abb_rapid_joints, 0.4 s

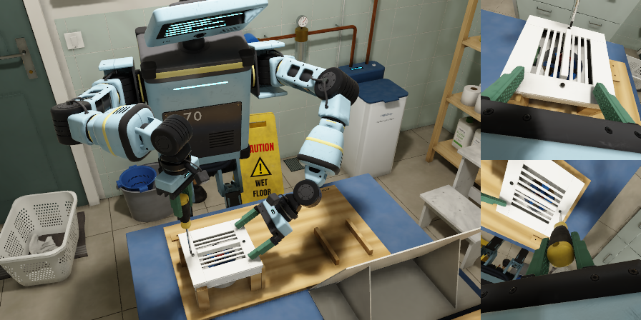R joints 115 23 -91 76 -79 97 6, 530 -124 291, 0 0 -100, 74 -67 0, 32. L joints 116 21 -144 83 -147 -34 58, 525 32 131, 6 -85 -53, -100 -7 0, 109. Torso joints 501. Base. Camera 1322 -148 988, -79 17 -59, 24 97 -3
T_ROB_R: MoveAbsJ [114.5,22.6,-90.5,75.8,-79.2,97.2,6.0], vmax, fine, tool0;
T_ROB_R: g_MoveTo 32.4;
T_ROB_L: MoveAbsJ [116.4,20.7,-143.6,83.2,-147.2,-34.3,57.8], vmax, fine, tool0;
T_ROB_L: g_MoveTo 109.5;
Set_torso [501.1];
Set_base [0.0,0.0,0.0];

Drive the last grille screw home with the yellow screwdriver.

T_ROB_R: MoveAbsJ [115.9,22.5,-94.1,76.3,-77.0,94.3,55.1], vmax, fine, tool0;
T_ROB_R: g_MoveTo 0.0;
T_ROB_L: MoveAbsJ [116.2,20.1,-144.0,82.7,-147.4,-34.3,58.1], vmax, fine, tool0;
Set_base [-0.1,0.2,0.0];
